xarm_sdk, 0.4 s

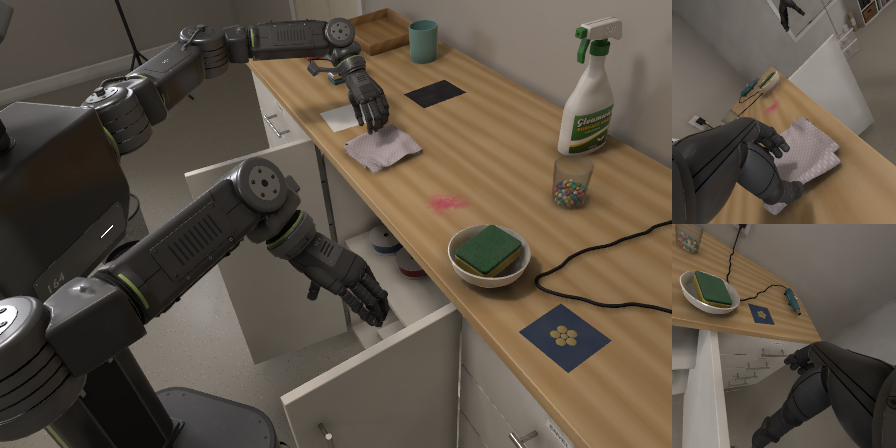R 548 25 1015, 0 0 -100, 100 0 0, 81, tips 13 -10 103, 18 89 104, 3 90 105, -11 90 102, -24 88 86. L 377 601 929, 9 -8 -99, -73 67 -12, 40, tips 12 -13 104, 18 -66 106, 4 -66 105, -10 -66 102, -23 -68 92. Camera 773 -417 1562, -35 69 -64, 93 35 -13
right.set_servo_cartesian([547.7, 25.5, 1014.7, -179.9, 0.1, 90.0])
right.set_gripper_position(850)
right.move_thumb(12.5, -10.3, 103.3)
right.move_index(17.8, 89.0, 104.3)
right.move_middle(3.3, 89.6, 105.3)
right.move_ring(-10.6, 89.9, 102.2)
right.move_little(-23.7, 87.8, 85.8)
left.set_servo_cartesian([377.0, 601.1, 929.1, -172.9, 0.2, -132.5])
left.set_gripper_position(421)
left.move_thumb(12.2, -13.2, 104.3)
left.move_index(17.9, -65.7, 105.5)
left.move_middle(3.6, -65.7, 105.0)
left.move_ring(-10.3, -65.6, 101.8)
left.move_little(-23.0, -67.9, 91.7)

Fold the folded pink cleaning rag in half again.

right.set_servo_cartesian([547.7, 25.9, 1014.7, -179.9, 0.1, 90.0])
left.set_servo_cartesian([375.3, 604.1, 940.3, -176.6, 0.1, -132.5])
left.set_gripper_position(423)
left.move_thumb(12.3, -13.0, 104.3)
left.move_index(17.9, -65.8, 105.5)
left.move_ring(-10.2, -65.7, 101.8)
left.move_little(-22.9, -68.0, 91.7)
